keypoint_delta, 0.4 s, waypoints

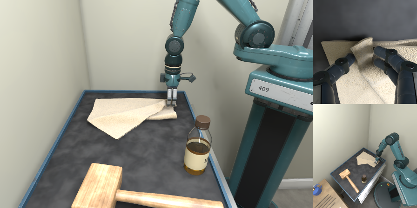R 71 398 721, 0 100 0, 6 0 -100, 25, tips 0 -21 122, 10 19 123, -10 19 123. Camera 1316, 2 50 87, 100 -4 0

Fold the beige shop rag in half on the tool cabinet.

R500496502499499508500499490t500494500i500506500m500506500
